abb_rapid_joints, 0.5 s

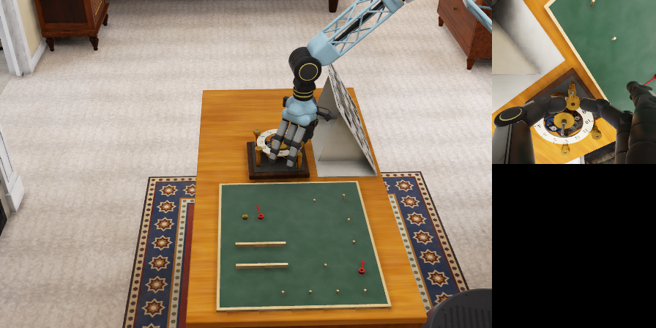R joints 38 55 41 93 -44 49 -44, 764 -125 118, 1 2 -100, 41 91 2, 20, tips 0 -24 158, 30 101 173, 0 19 160, -30 106 171. Torso joints 605. Camera 600 1388 1205, 17 -78 -61, -98 -21 -1
MoveAbsJ [37.8,55.2,41.3,93.2,-44.2,49.3,-44.3], vmax, fine, tool0;
g_MoveTo 20.2;
Set_thumb [0.0,-24.5,157.6];
Set_index [30.3,100.6,173.1];
Set_middle [0.0,19.0,159.7];
Set_ring [-30.3,105.6,171.5];
Set_torso [605.1];

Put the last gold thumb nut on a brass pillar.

MoveAbsJ [38.0,55.4,41.2,93.1,-44.5,49.1,-44.4], vmax, fine, tool0;
g_MoveTo 5.4;
Set_thumb [0.0,-22.1,156.7];
Set_index [30.3,100.6,173.0];
Set_middle [0.0,14.6,158.0];
Set_ring [-30.3,105.2,171.7];
